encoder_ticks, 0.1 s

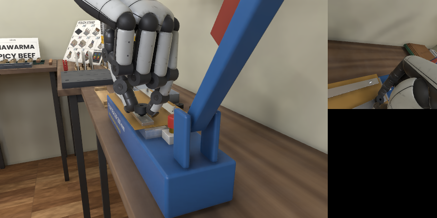R joints 13 -14 110 -43 65 29, 517 -165 101, 0 1 -100, 65 -76 0, 5, tips 21 49 176, 22 86 178, 9 64 89, -14 61 80, -31 59 72. Torso joints 204. Base. Camera 411 -507 205, 37 88 -31, 92 -39 0
2193,1884,3304,1557,2790,2373,5,21,49,176,22,86,178,9,64,89,-14,61,80,-31,59,72,204,0,0,2048

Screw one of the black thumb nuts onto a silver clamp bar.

2133,1935,3258,1405,2948,2568,0,24,57,174,24,75,175,9,64,89,-14,62,79,-30,59,72,204,0,0,2048
